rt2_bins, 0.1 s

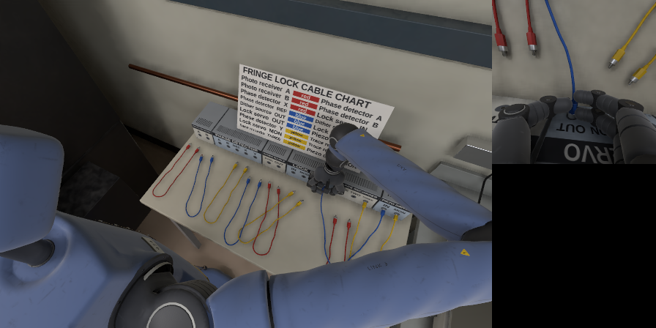R 680 -369 38, 3 0 -100, -7 100 0, 2, tips 0 -14 159, 15 8 160, -15 12 160. Base. Camera 135 -369 1001, 45 31 -84, 47 -88 -7

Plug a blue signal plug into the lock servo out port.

0 128 128 128 128 128 128 247 128 122 131 128 134 130 128 133 130 128 128 128
